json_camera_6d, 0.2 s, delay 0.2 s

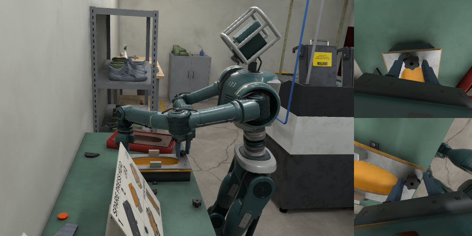R 27 166 1441, -5 95 32, 74 -18 65, 50. L -237 174 1359, -7 95 31, 17 -30 94, 47. Base. Camera 697, 6 -95 -31
{"right": {"position": [0.027, 0.166, 1.441], "rotation": [-0.669, -0.273, 0.691, 0.741, -0.180, 0.646], "gripper": 0.050}, "left": {"position": [-0.237, 0.174, 1.359], "rotation": [-0.983, -0.117, 0.141, 0.170, -0.299, 0.939], "gripper": 0.047}, "base": [0.000, 0.000, 0.000]}

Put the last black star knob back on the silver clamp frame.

{"right": {"position": [0.029, 0.155, 1.436], "rotation": [-0.664, -0.275, 0.696, 0.746, -0.180, 0.641], "gripper": 0.054}, "left": {"position": [-0.237, 0.175, 1.358], "rotation": [-0.998, -0.060, -0.036, -0.015, -0.313, 0.950], "gripper": 0.054}, "base": [0.000, 0.000, 0.000]}
